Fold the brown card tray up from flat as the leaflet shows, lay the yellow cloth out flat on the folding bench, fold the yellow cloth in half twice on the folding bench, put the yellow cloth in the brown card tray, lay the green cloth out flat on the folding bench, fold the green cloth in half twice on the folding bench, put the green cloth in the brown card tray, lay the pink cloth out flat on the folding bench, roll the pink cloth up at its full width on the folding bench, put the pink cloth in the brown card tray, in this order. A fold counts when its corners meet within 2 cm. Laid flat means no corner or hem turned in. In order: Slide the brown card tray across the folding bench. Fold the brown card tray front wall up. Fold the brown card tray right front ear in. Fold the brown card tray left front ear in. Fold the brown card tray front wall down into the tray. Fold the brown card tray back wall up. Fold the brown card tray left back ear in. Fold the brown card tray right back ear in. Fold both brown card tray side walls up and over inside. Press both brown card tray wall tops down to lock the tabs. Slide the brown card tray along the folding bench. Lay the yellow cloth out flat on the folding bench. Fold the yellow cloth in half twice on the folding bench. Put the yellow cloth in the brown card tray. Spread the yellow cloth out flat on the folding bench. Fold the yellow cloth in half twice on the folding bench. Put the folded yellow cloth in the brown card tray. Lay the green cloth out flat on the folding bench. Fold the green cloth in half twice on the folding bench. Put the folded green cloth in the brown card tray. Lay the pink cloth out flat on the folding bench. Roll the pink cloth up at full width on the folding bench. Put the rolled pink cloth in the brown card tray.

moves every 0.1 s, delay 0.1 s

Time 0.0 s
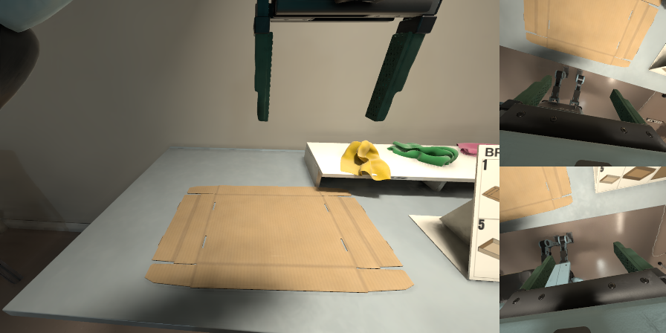C532 R598507270500600500600500500110e623490207 L519516298500600500600500500110e455497276 E500532

hold
E490499
E465498
E436496
E417495
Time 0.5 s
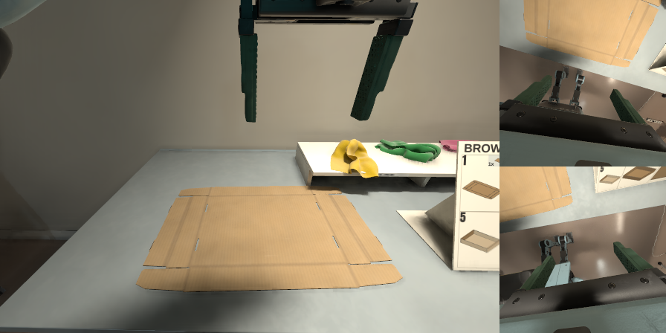C532 R594507277500600500600500508110e624490217 L513516300500600500600500508110e451497272 E495531

E421495
E445496
hold
hold
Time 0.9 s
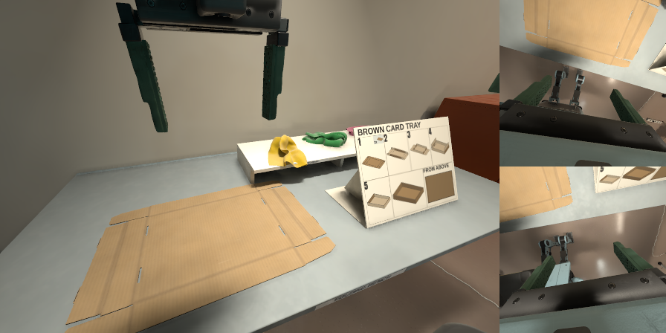C530 R575508304500600500593500538110e622491255 L491516300500600500593500538110e440497255 E478530

hold
hold
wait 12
L492515501500506500500
L483530502500512500500
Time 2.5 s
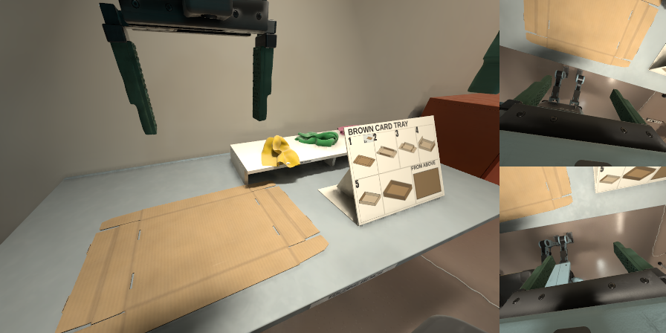C530 R573508305500600500592500540110e621491258 L489516300500600500592500540110e440497253 E476530

L478536503500514500500
L478535502500514500500
L480534502500514500500
L480534503500514500500
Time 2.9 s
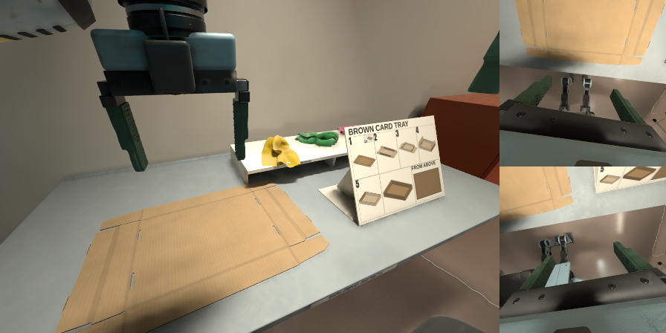C530 R573508305500600500592500540110e621491258 L481531301500600500598500521110e426506256 E476530

L480535503500514500500e475517499
L480536503500514500500e476511495
L479535503499514500500e478513495
L479534504499514500500e479518497
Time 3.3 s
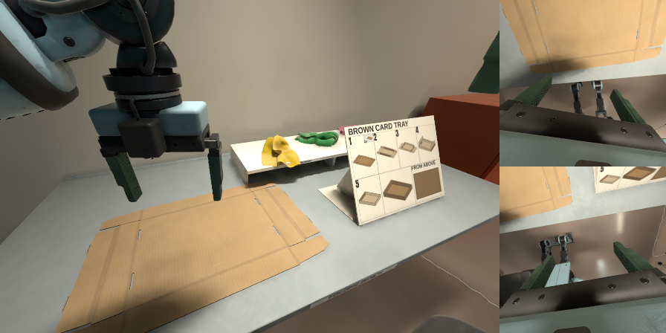C530 R573508305500600500592500540110e621491258 L472546302500600501600500499110e414513256 E476530

L480534504500514500500
L481534502500514500500
L481534502500514500500
L481533503500514500500
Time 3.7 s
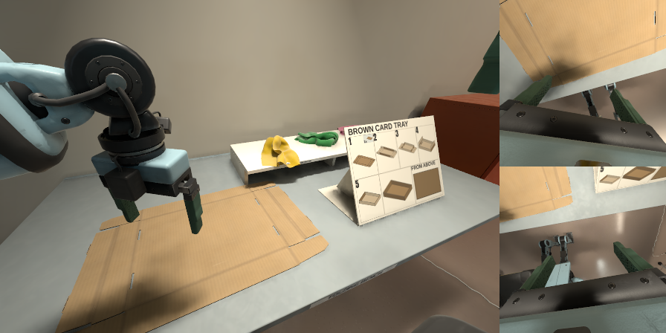C530 R573508305500600500592500540110e621491258 L463562304500600500597500477110e405522255 E476530

L480534503500514500500
L481533503500513500500
L488521502500508500500
hold
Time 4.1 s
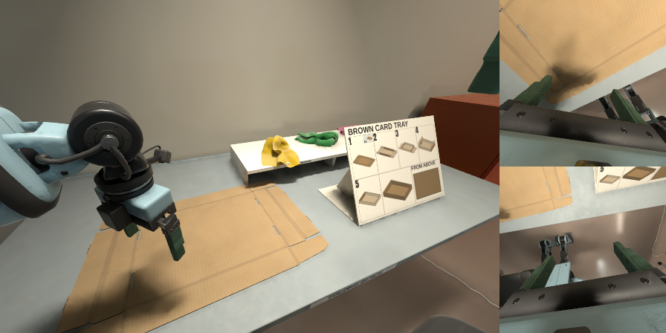C530 R573508305500600500592500540110e621491258 L455577305500600500590500457110e398532253 E476530

hold
hold
hold
R501501500
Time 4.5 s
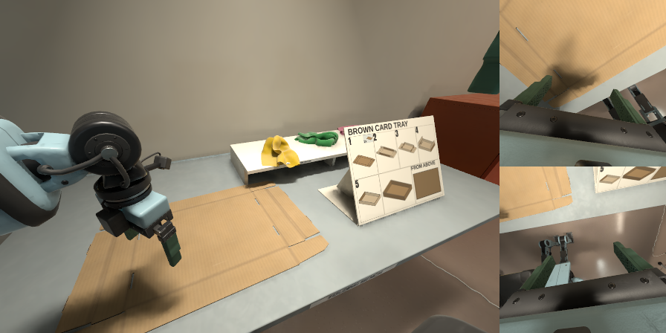C530 R573508305500600500592500540110e621491258 L454578305500600500589500455110e398533253 E476530

R503502501500500501500
R506504502500501502500
R509507503500501503500
R512509504501501505500e512512497
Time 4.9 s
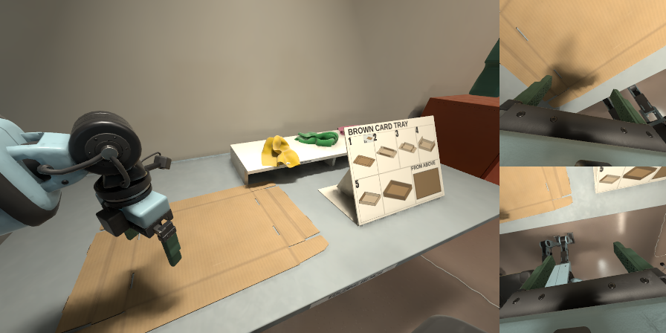C530 R575509306498600500592502539110e623492258 L454578305500600500589500455110e398533253 E476530

R514512506501502506500e514515496
R515514506501501506500e516519499
R515518508500501507500e518524501
R514522509500500508500e518527502
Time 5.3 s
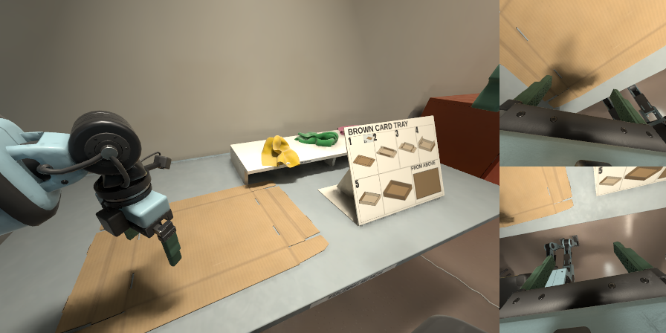C530 R581515308489599502592510538110e629499257 L454578305500600500589500455110e398533253 E476530

R512525510500499509500e518531503
R508527511501499510500e517534506
R503530512501497510500e516537509
R498532513500495510500e513539513
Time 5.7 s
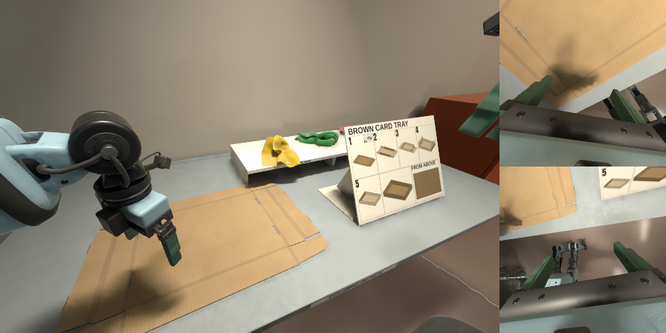C530 R586526313474596502589523539110e637513259 L454578305500600500589500455110e398533253 E476530

R491534513500494510500e509540516
R483535513501492509500e505541520
R476534513501490509500e500541525
R469532510501488508500e495538528
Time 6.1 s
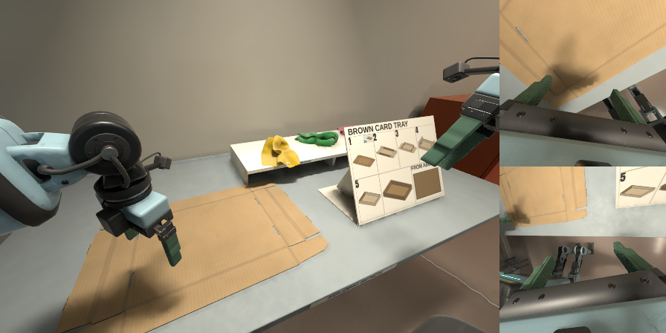C530 R580542319460592499580536549110e641531266 L454578305500600500589500455110e398533253 E476530

R464531506501485506500e490534530 Le500497499
R460528503501483504500
R457526499502482503500e482527534
R454523496503481502500e483507526
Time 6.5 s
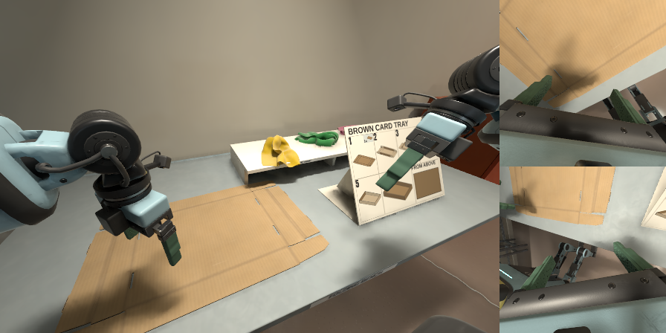C530 R563555321453588489562541567110e636549281 L454578305500600500589500455110e398532253 E476530

R453519492504480501500e479505528
R452517488504479500500e474507532
R453515486505479499500e471503532
R456512483506479498500e469498530
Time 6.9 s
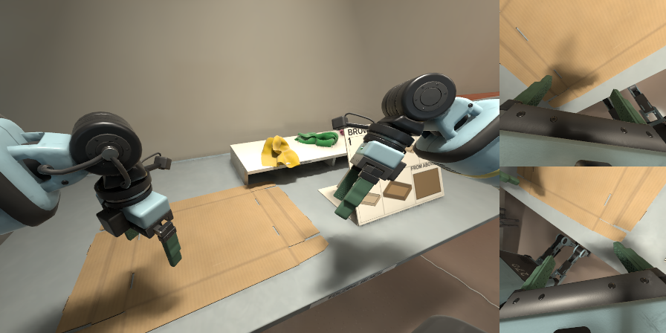C530 R542564317458589480538537585110e626553294 L454578305500600500589500455110e398532252 E476530

R459511481507479497500e469494527
R463511479508479496500e470490524
R467511479509480496500e468487522
R471510480509481495500e469484519
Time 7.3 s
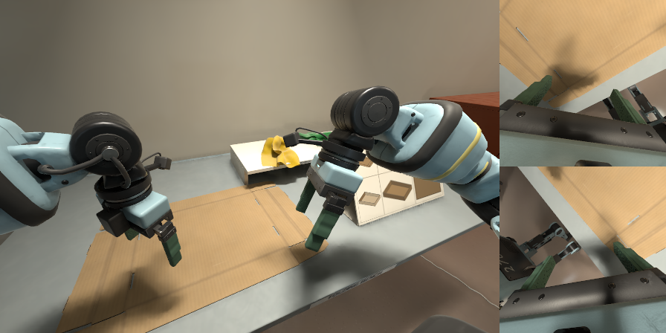C530 R525569308470593479510525596110e612551307 L454578305500600500589500455110e398532252 E476530

R476509480508482494500e470481516
R481509482508484494500e472481513
R485510484508485494500e474481510
R488508486508486494500e476480507 Le500499500
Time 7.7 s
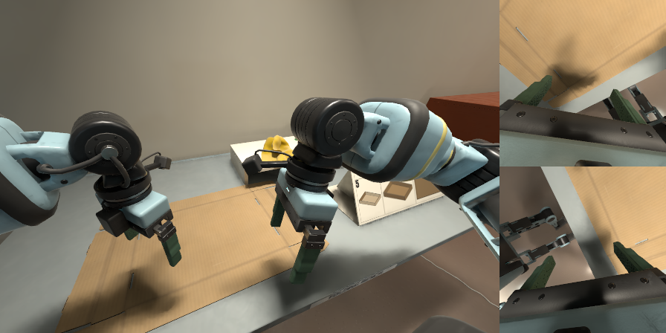C530 R515573300484598485485513598110e599542314 L454578305500600500589500455110e398532252 E476530

R491507488508488495500e479482505
R494509490506490495500e482484503
R496507493506491495500e484484502
R497505494505493496500e486486501
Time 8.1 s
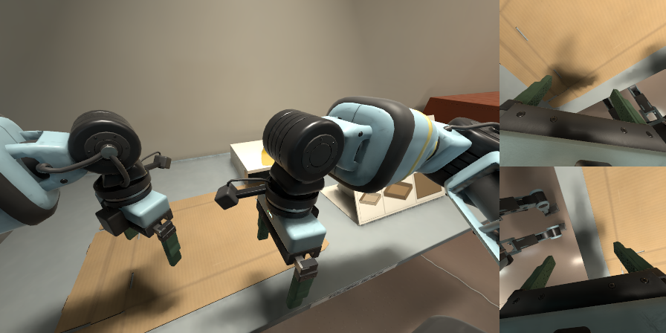C530 R511577295494600494468504595110e589534317 L454578305500600500589500455110e398532252 E476530

R498504495504494497500e489491501
R499503497503495497500e492493501
R500502499e495494499
hold
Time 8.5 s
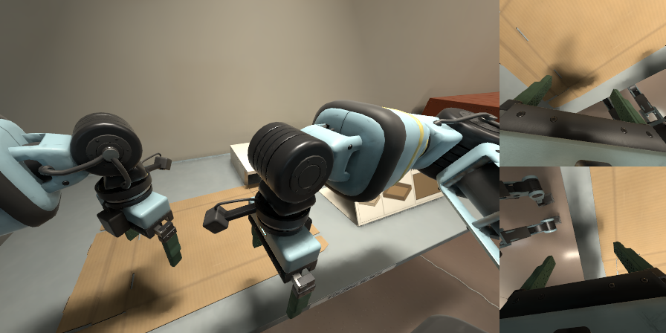C530 R510579293500600500460500592110e584530318 L454579305500600500589500455110e398533253 E476530

R500500500500500500500
hold
hold
E502502
E515519
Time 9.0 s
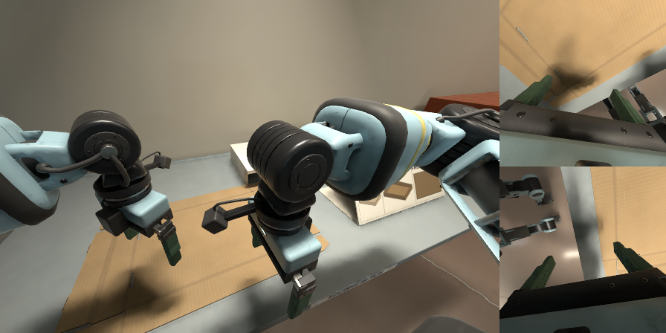C530 R510578293500600500460500592110e583529317 L454578305500600500589500455110e398532252 E476530

E538548
E561578
E575596
E573594
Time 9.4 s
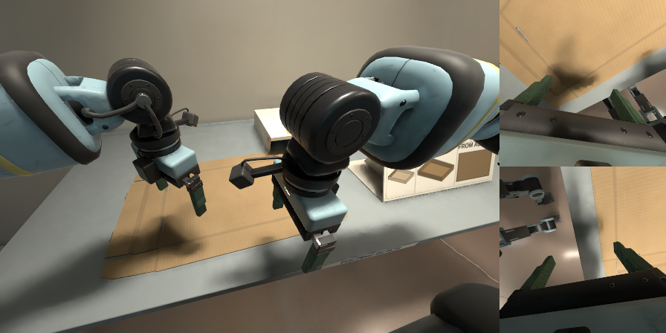C543 R521574292500600500477500597110e597524303 L468573313500600500580500440110e404528271 E486543

E556571
hold
hold
hold
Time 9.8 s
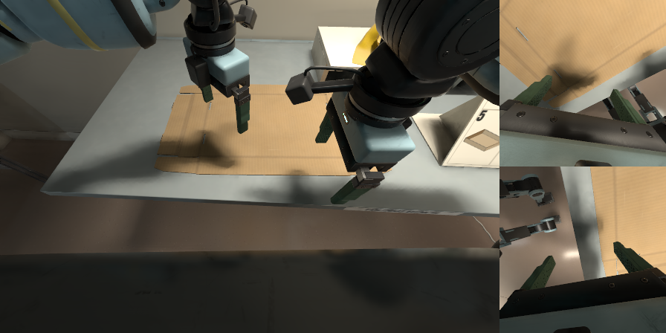C560 R535568289500600500500500600110e612519283 L488568322500600500565500424110e416522296 E500560

hold
hold
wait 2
B504500500
B517500500
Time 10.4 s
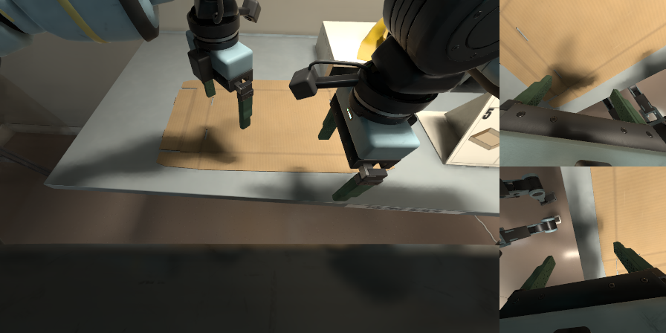C560 R535568289500600500500500600110e612519282 L488568322500600500564500423110e416522297 E500560

B532500500
B545500500
B549500500
B546500500
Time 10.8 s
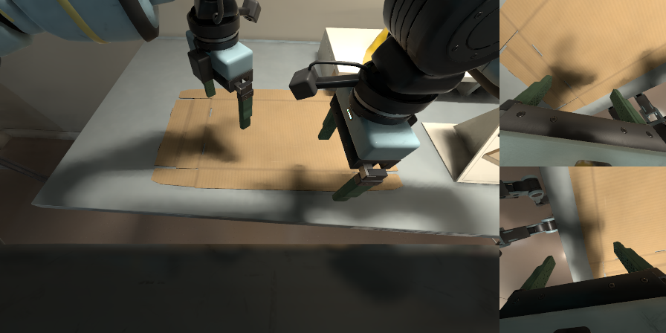C560 R535568289500600500500500600110e612519279 L488568322500600500564500423110e416522294 E500560

B534500500
B518500500
hold
hold
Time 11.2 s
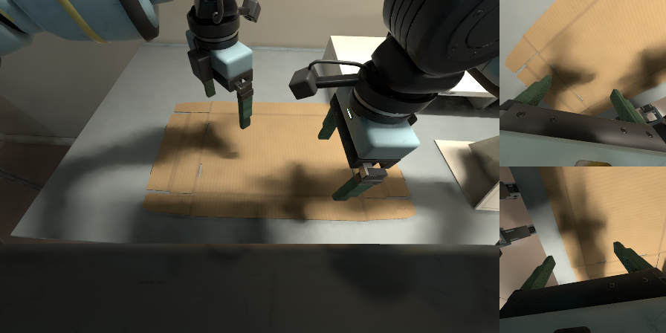C561 R535568289500600499500501600110e612518281 L488568322500600499564500423110e416522296 E500560

hold
hold
hold
hold
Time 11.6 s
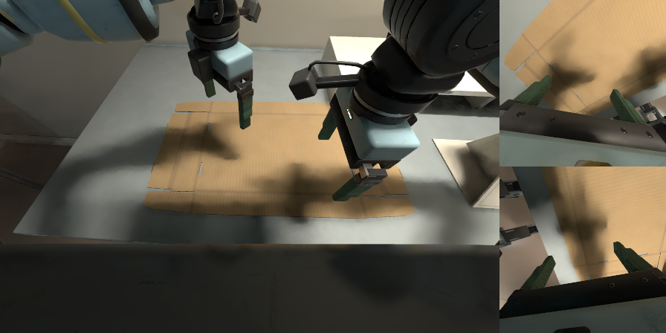C560 R535568289500600500500500600110e612519282 L488568322500600500564500423110e416522296 E500560

hold
R497516497 L503516499
R493531495501501500500 L505533499
R493537496502501500500 L506539498
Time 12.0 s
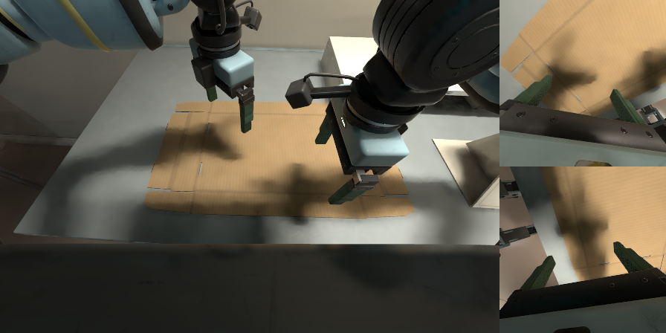C560 R534573288500600500501500600110e612520283 L489573322500600500564500423110e416524297 E500560

R493537495502501500500 L506539498
R494537493501501500500e492516508 L506538497e503512502
R494534494501501500500 L504536498e503516502
R497524496 L502524499
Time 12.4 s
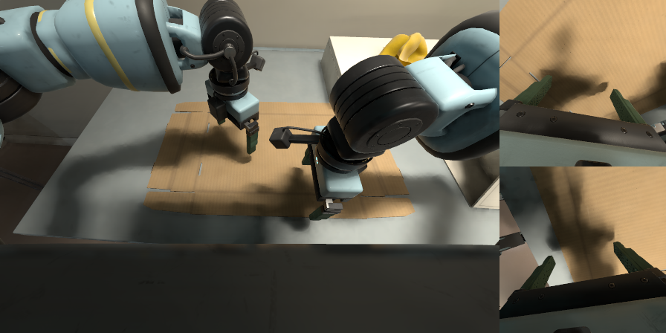C560 R531590286500600502502498600110e609528287 L492590321500600500564500423110e418531299 E500560

R499513499 L501513499
R500507500 L500507500
R501507500 L500507499
R501505500 L500505500
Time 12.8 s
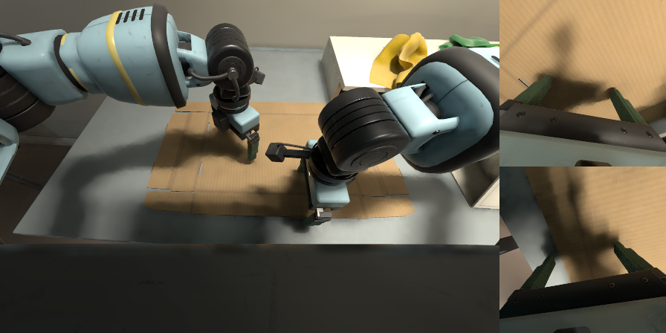C560 R531595285500600503503497600110e607532288 L492596321500600500564500423110e418536299 E500560

hold
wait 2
R500501500 L500500500
R500502500 L500502500
R499502500 L499503499
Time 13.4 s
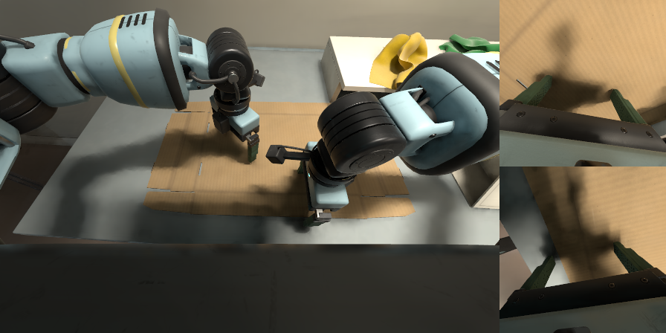C560 R531596285500600503503497600110e608533288 L492597321500600500564500423110e418537299 E500560

R499502500 L499503499
R500502500 L499503499
R500502500 L500504499
hold
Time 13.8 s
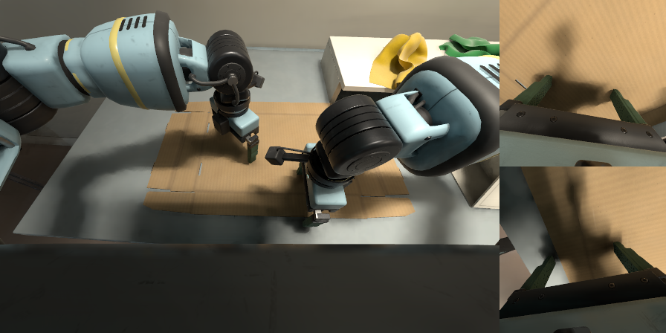C560 R531597285500600503503497600110e607533288 L492597321500600500564500423110e418537299 E500560

hold
hold
R500501501 L499505499
L499506499
L499507499
R500502500 L499508499
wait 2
R501502502
R501501504
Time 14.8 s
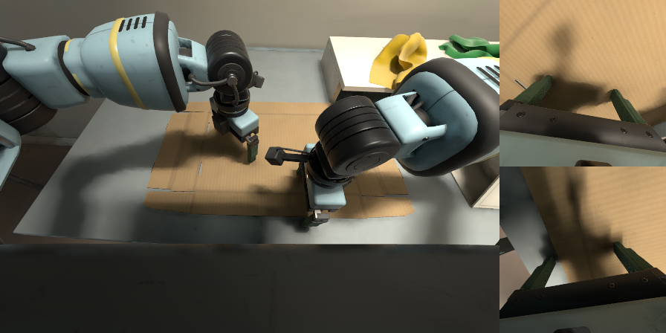C560 R531598285500600502503498600110e607534288 L492597321500600500564500423110e418537299 E500560

R501501506
R500501506
R500501505
R499501505
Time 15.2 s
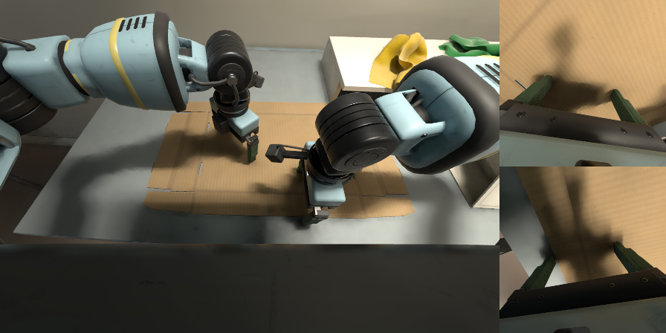C560 R531598287500600502503498600110e607534288 L492597321500600500564500423110e418537299 E500560

R500501506
R500501505
R500501505
hold
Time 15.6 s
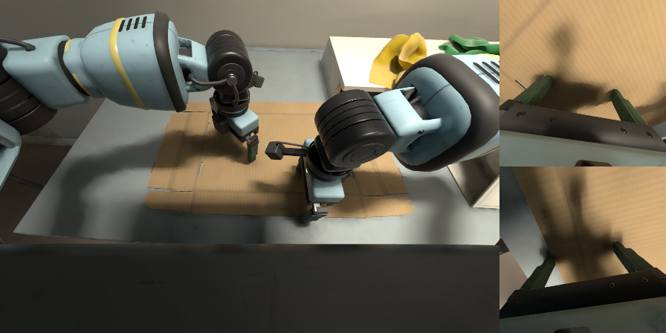C560 R531598288500600502502498600110e607534288 L492597321500600500564500423110e418537299 E500560

hold
R500500504
R500498504
R499496503
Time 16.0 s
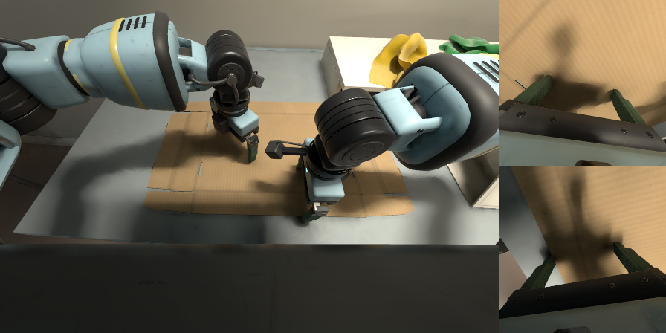C560 R531598288500600502502498600110e607534288 L492597321500600500564500423110e418537299 E500560

R499495503
R499494503
R500494504
R500495502
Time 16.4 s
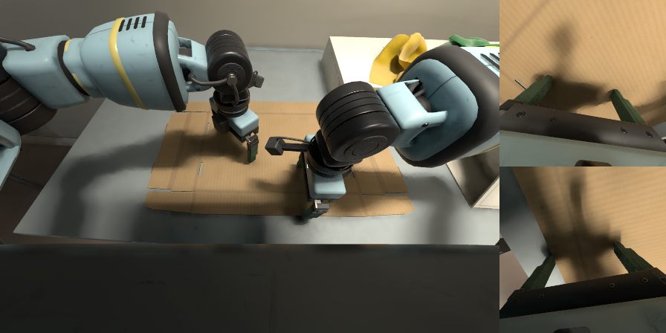C560 R531596289500600502503498600110e608533288 L492597321500600500564500423110e418537299 E500560

R500495502
R500495502
R500495502
R500495503
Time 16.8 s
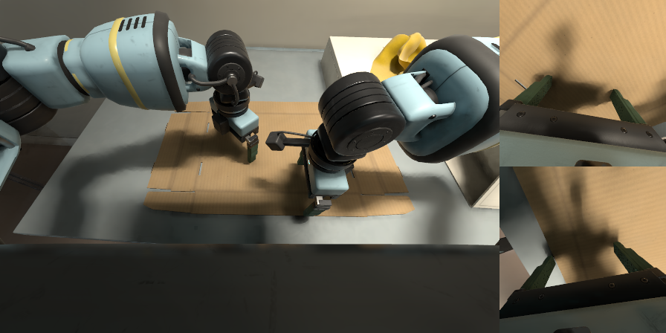C560 R531593290500600503503497600110e608532288 L492597321500600500564500423110e418537299 E500560

R500495503
R500497502
hold
hold
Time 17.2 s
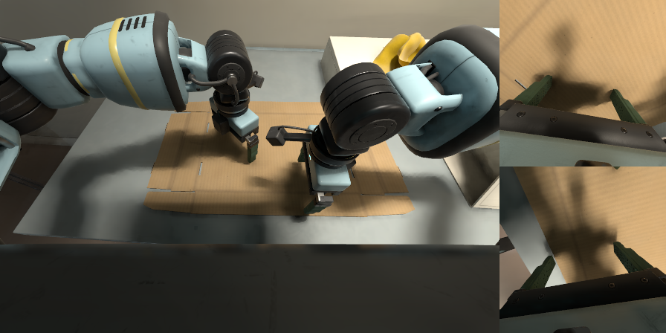C560 R531592291500600503503497600110e608531288 L492597321500600500564500423110e418537299 E500560

R491502496500500500493e492497505
R483505492501500500487e482497510 L500509499
R480506490
R481507490500499500493
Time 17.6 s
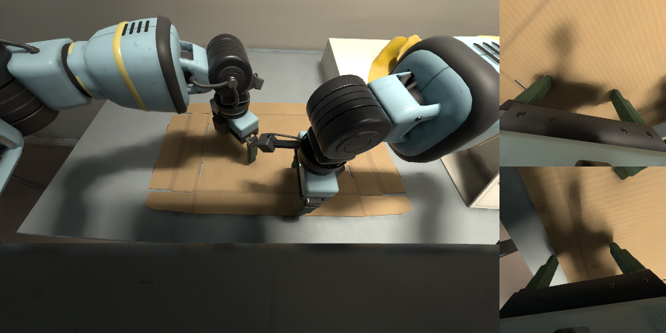C560 R526594289500600504503496600097e604531290 L492599322500600500564500423110e418538299 E500560

R481506491
R482505492 L500510499
R489505495
R497505499
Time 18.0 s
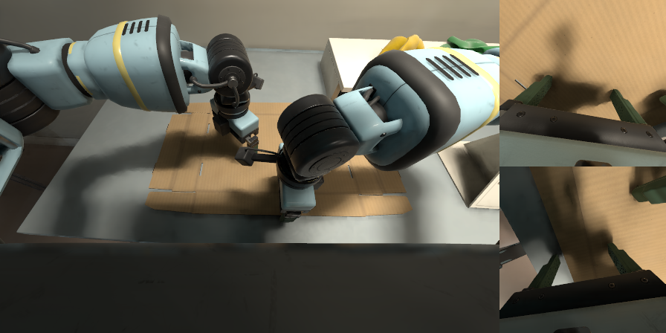C560 R518596284500600504502496600090e594533295 L492599322500600500564500423110e418538299 E500560

R501505500
R501505501
R501505501
R501504501
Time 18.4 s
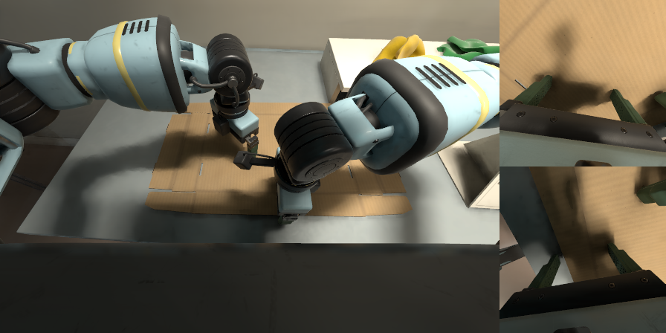C560 R518599284500600504502496600090e593534296 L492599322500600500564500423110e418538299 E500560

R500503500
hold
hold
R500502500501500500497
hold
